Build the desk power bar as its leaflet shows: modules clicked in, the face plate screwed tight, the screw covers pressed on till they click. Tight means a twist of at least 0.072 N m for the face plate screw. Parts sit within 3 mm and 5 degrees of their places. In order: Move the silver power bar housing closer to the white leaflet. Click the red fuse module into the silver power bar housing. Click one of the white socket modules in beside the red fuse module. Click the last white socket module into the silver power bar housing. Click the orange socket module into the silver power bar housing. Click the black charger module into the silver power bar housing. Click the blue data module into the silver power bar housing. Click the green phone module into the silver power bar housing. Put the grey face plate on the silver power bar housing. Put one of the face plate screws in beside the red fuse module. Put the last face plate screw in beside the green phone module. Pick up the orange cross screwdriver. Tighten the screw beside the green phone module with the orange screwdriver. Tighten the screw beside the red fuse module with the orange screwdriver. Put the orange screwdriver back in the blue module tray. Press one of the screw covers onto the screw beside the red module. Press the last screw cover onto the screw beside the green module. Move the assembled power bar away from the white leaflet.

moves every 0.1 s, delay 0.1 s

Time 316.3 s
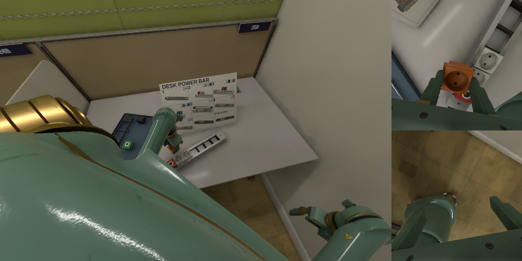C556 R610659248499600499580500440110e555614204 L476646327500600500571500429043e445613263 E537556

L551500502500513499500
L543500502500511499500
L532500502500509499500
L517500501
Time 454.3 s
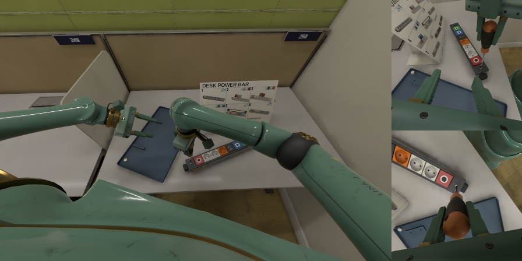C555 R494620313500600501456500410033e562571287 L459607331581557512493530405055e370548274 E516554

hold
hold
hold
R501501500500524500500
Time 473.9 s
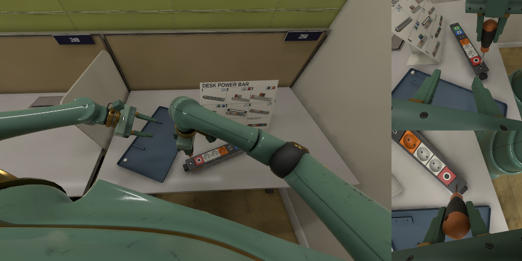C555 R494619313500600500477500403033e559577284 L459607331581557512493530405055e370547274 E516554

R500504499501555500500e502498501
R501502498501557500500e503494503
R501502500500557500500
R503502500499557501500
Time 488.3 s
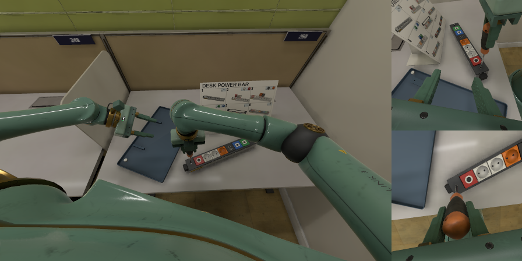C555 R494621312500600501600500502033e563566290 L459607331581557512493530405055e370548274 E516554

R500502500500553501500
R500502500500532500500
R500502499500512500500
hold
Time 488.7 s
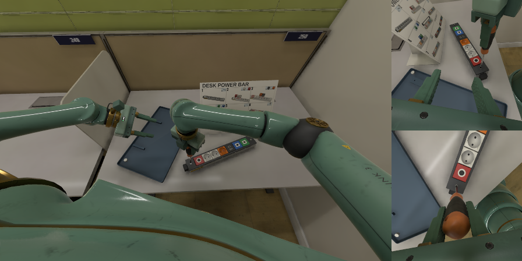C555 R494621312500600501583500445033e563562291 L459607331581557512493530405055e370548274 E516554

hold
R501498500
R501495501499496500500
R501495500499476500500
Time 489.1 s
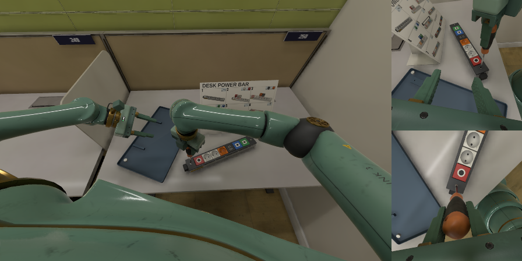C555 R494620312500600501583500444033e564562291 L459607331581557512493530405055e370548274 E516554

R501497499500454500500
R500499499500444499500e500512495
R501500499500444499500
R500500499500443499500
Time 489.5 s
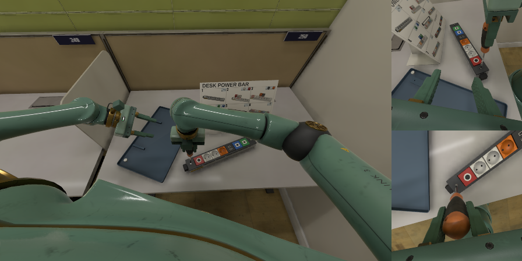C555 R494619312500600500600500508033e564564290 L459607331581557512493530405055e370548274 E516554

R501499499500443499500
R501499499500443499500e498511495
R501500499500443499500
R500500500500443499500
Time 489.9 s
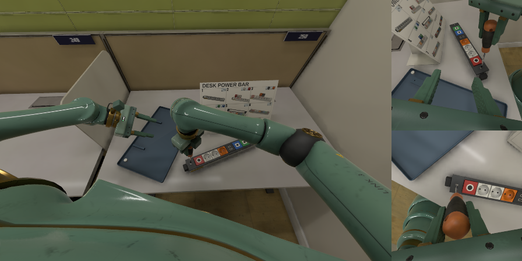C555 R495619312500600501559500581033e563569288 L459607331581557512493530405055e370548274 E516554

R500499501500443499500e497510495
R500499502499443499500
R500500500500443499500
R500500499500442499500e497510495
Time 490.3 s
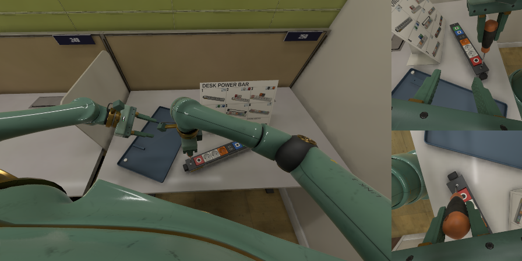C555 R495619312500600500477500597033e562573286 L459607331581557512493530405055e370548274 E516554

R502499500500443500500
R499500501499443499500
R499500501500443499500e494508495
R500500500500443500500
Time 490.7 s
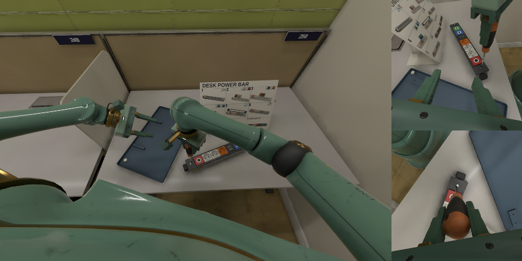C555 R495619312501600500411500545033e560576284 L459607331581557512493530405055e370547274 E516554

R500499500500443500500
R499499500500443499500e494508494
R499499500500443499500
R499500498500443499500e498503498
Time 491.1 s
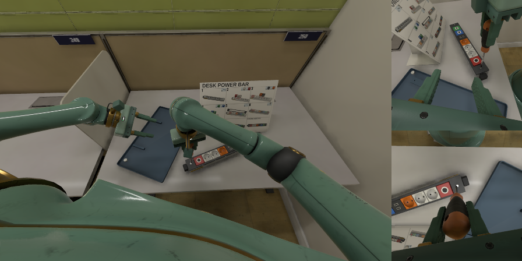C555 R494619313500600501408500462033e558580282 L459607331581557512493530405055e370548274 E516554

R500500499500443500500
R500499500499443500500
R499499500499447499500
R499500499500467499500
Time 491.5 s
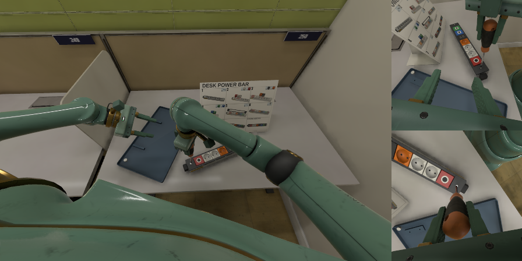C555 R494619313500600500468500405033e557582281 L459607331581557512493530405055e370548274 E516554

R500500499500488500500
hold
hold
R500503501500524500500
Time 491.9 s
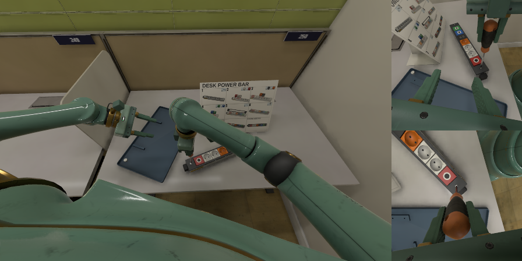C555 R494619312500600500488500401033e557582280 L459607331581557512493530405055e370548274 E516554

R501506502500548501500
R501504500501557501500e504497502
R502502499501557500500e502497502
R502502500500557500500
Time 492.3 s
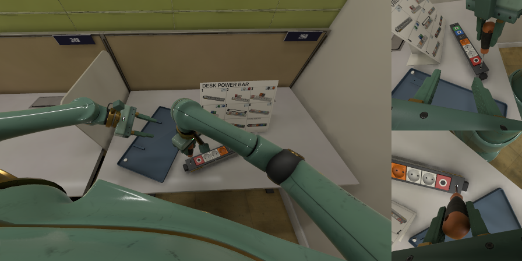C555 R494621313499600501428500430033e558581281 L459607331581557512493530405055e370548274 E516554

R501502499500557500500
R500502499500557499500
R501502499500557500500e502495504
R501502499500557500500
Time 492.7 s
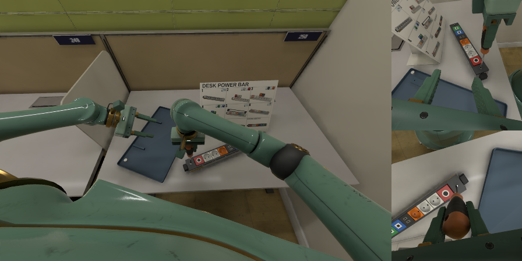C555 R494621313500600501400500509033e560578283 L459607331581557512493530405055e370548274 E516554

R501502498500555500500
R500502498500545500500
R501502500499533500500e501499501
R502502499499528501500
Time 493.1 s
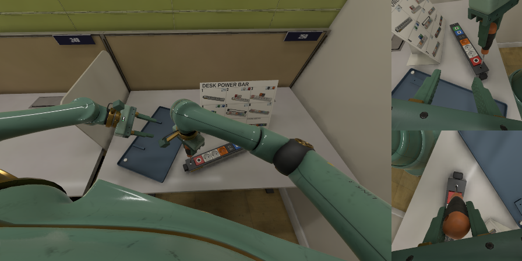C555 R494621313500600501432499574033e561575285 L459607331581557512493530405055e370548274 E516554

R500501498500526500500
R500499500500492500500
hold
hold
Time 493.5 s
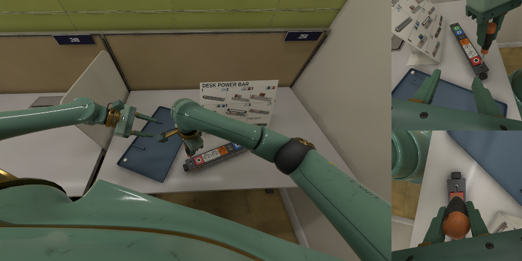C555 R495620313500600501440499580033e562574285 L459607331581557512493530405055e370547274 E516554

hold
hold
R500500500500505500500
R500501500500511500500
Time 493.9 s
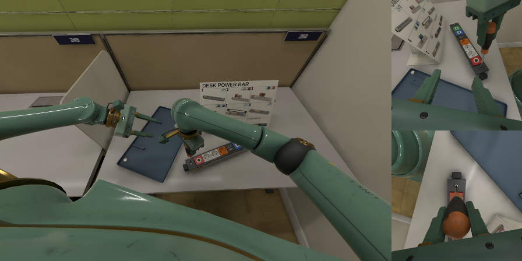C555 R495620313500600501440499580033e562575285 L459607331581557512493530405055e370547274 E516554

R500501500500514500500
R500501500500513500500
R500501500500508500500
hold
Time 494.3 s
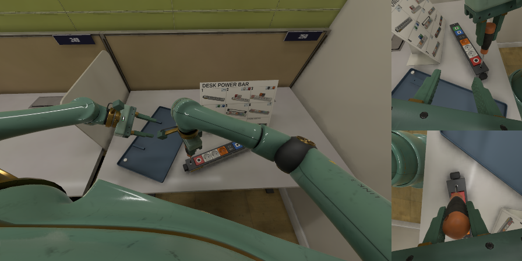C555 R495620313500600500455500589033e562574286 L459607331581557512493530405055e370547274 E516554

hold
R500501499501497500500
R500498499501493500500
R501488499e501496502
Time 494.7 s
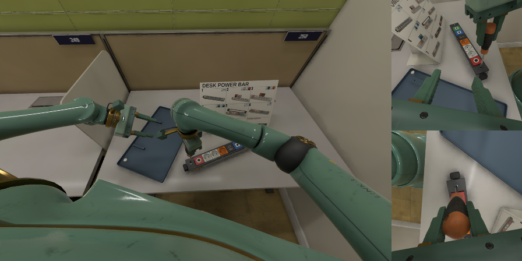C555 R495620313500600501453499588033e562573286 L459607331581557512493530405055e370547274 E516554

R505477501500500502500e507490505 L502500499
R514481502502512509500e526500498 L514500495
R523492502505523516500e543516485 L528500492
R529498503504527520500e549526474 L542499488
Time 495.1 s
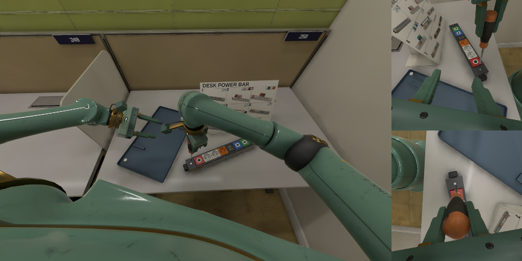C555 R499614313491600504462493592033e568572286 L463607330581557512493530405055e371550274 E516554

R530499504502528521500 L550499485
R530500504500527522500 L553499485
R529500504499526522500 L553499485
R531499504497525523500 L553499485e534548512
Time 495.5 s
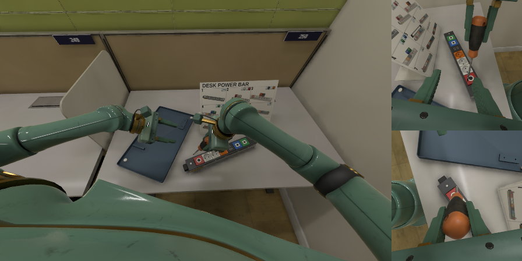C555 R512613315464592516507486599033e588584273 L484608324581557512493530405055e377566278 E516554

R532500502496524524500 L551499485e538546511
R525499501496520520500 L543499488e535536509
R516499502496514515500 L533500491e529526507
R508500502498507509500 L525506496e525521504
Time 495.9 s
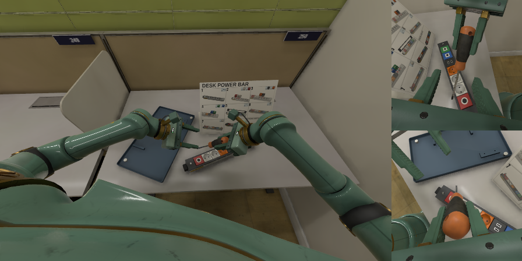C555 R523613317444578526541499591033e601592254 L504607319581557513493530405055e392585284 E516554

L522513501
L524516503
L525517503
R500499499 L524517503
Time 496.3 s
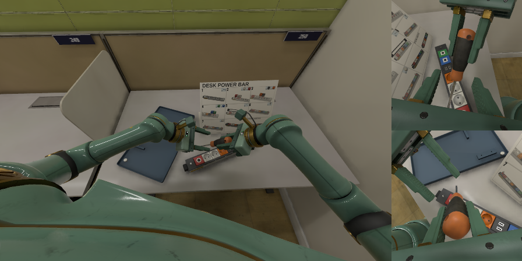C555 R525613317441576527545503589033e603593250 L515613319581558512493530405055e403593285 E516554

L520514502500500500460
L511508501500500500460
L503502500500500500460
R498499499499500500500 L499500501500499500473
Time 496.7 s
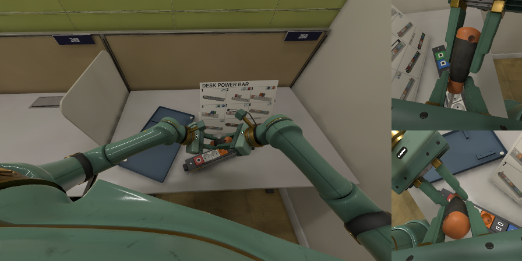C555 R525613317441576528545502589033e603593250 L522618320581558512493530405027e412598286 E516554

hold
hold
hold
R499499499500500501525
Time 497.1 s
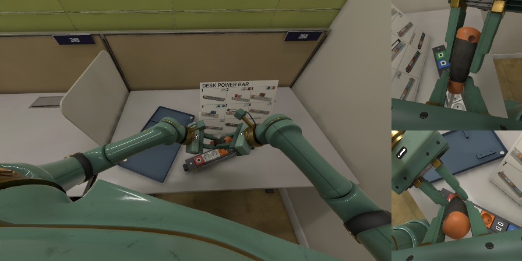C555 R525613317441576527545502589033e603593250 L522618320581557512493529405027e412598286 E516554

hold
hold
L500499499
hold
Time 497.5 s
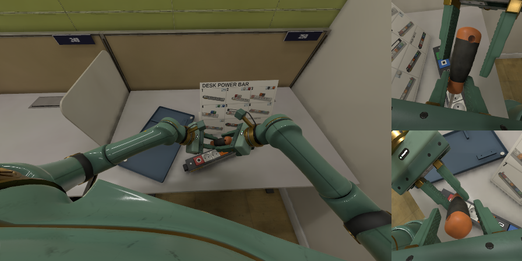C555 R525613317441576527545503589058e603593250 L522618320581558513494530405027e412598285 E516554

hold
R504494497
R512483493
R523473489e521485495
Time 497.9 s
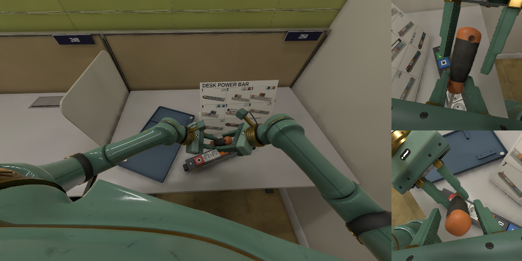C555 R526611316441576527545503589058e604592250 L522618320581558513494530405027e412598285 E516554

R532468485499500499500e528479492
R539477481497500495500e531475487 L496502500503503502500
R545499479494500490500 L488506502507507507500
R549516477492501487500 L479512503511511512500
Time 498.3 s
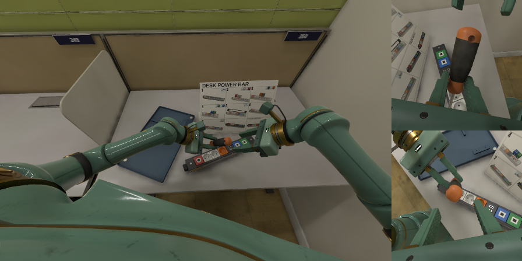C555 R541601310445579526546503589058e615584246 L521619320580559512490533406027e411598286 E516554

R550524476492501486500 L472516504514516515500
R550526476492501485500 L468518505515519517500
R550526477491501484500 L466519505515520518500e488483511
R551525476491501484500 L466519505514522518500e490485510
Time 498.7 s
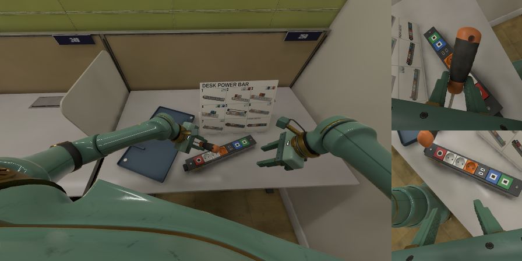C555 R562611300463591517548503588058e625575236 L508626322567574508460545420027e405590291 E516554

R551524476492501485500 L466518505513523517500
R551524476492501485500 L466518505511523517500
R551524476493501485500 L467518505510524517500
R545521479494501486500 L467518505508524517500
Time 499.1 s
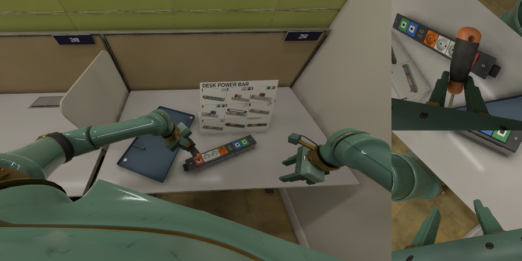C555 R584622290485599506550502587058e631568226 L494634325547588503425542449027e401584295 E516554

R536517483494502488500 L466517505507525516500
R524511488496501492500 L466517506506526515500
R511504494498500496500 L466516505504526515500
L466516505503527515500
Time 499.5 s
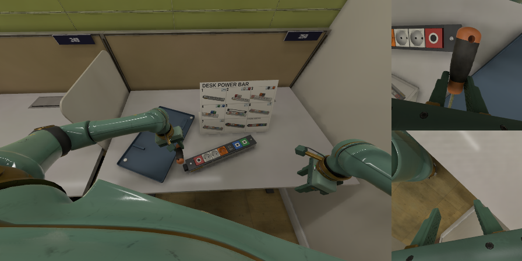C555 R598628284499600500551501586058e633565221 L479642327526597498404525487027e400579298 E516554

L466516505502527515500
L469519505500525514500
L473523504499522512500
R500500500 L481527502499515508500
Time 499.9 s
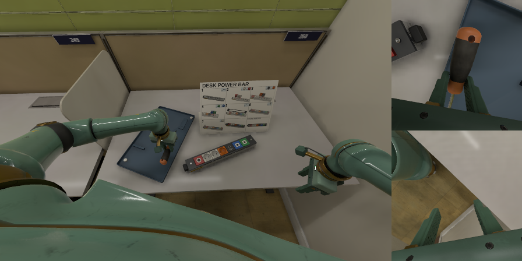C555 R598628284500600499551501586058e633565221 L465650329503600494403504525027e401578300 E516554

L491530501
L498527500
L501517500501500500500
L500510499
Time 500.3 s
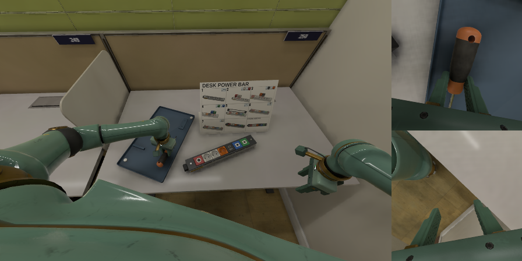C555 R598628284500600499551501586058e633565221 L461662329497600493406500534027e404582299 E516554

L500508499
L500506500
L500502500
hold
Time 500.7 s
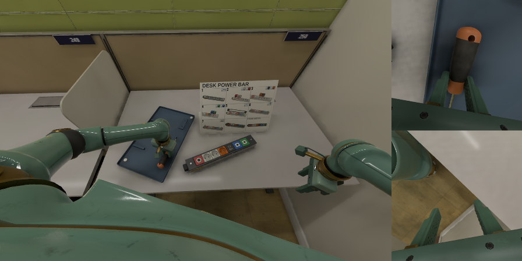C555 R598628284500600500551501586058e633565221 L461665330497600493406499534027e405584299 E516554

hold
L500500500
hold
hold
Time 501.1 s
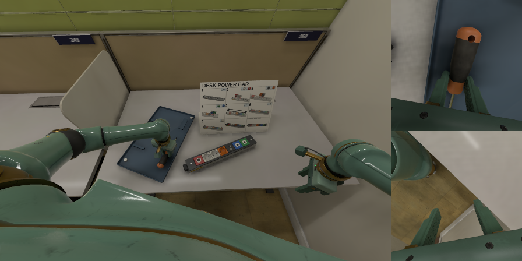C555 R598628284500600499551501586058e633565221 L461665329497600493406499534027e405584299 E516554

hold
hold
hold
hold
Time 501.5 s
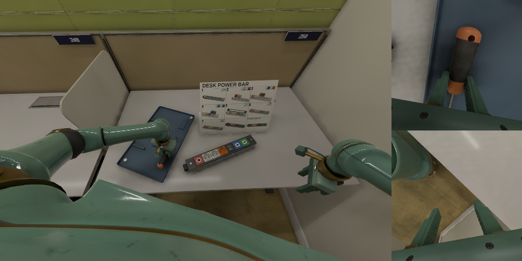C555 R598628284500600500551501586058e633565221 L461665329497600493406499534027e405584299 E516554

hold
L500500500500500500514
L500500500500500500507
hold
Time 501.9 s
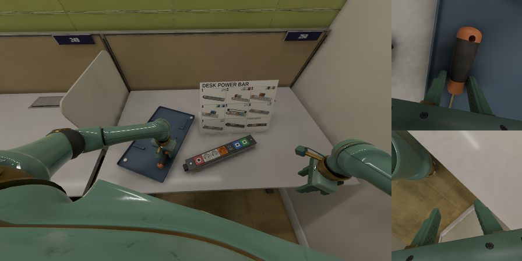C555 R598628284500600500551501586058e633565221 L461665329497600493406499534041e405584299 E516554

hold
L500496500
L500486501
L499476501500498500508
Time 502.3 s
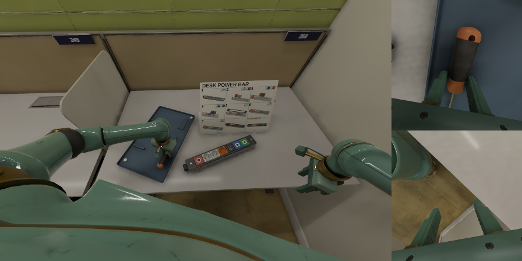C555 R598628284500600499551501586058e633565221 L461664330497600493406499534034e405583299 E516554

L492472499501492500500
L484475496501484501500
L476485493501477501500
L470494493501472501500
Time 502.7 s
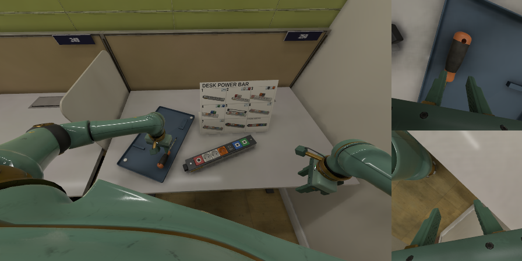C555 R598628284500600500551501586058e633565221 L457653329497600495402498518034e399578299 E516554

L468498493501470501500
L468499494501470501500
L469500493501470501500
L469500491501470501500
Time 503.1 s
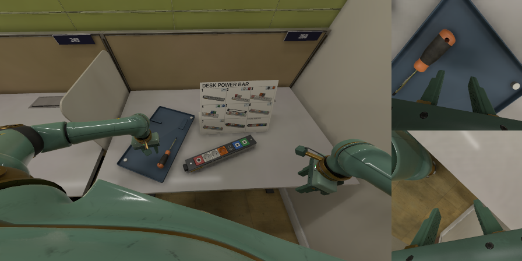C555 R598628284500600500551501586058e633565221 L443652326498600496404497473042e388572293 E516554

L469499489502470501500
L470499488502471500500
L470500488501471500500
L468500490501470500500
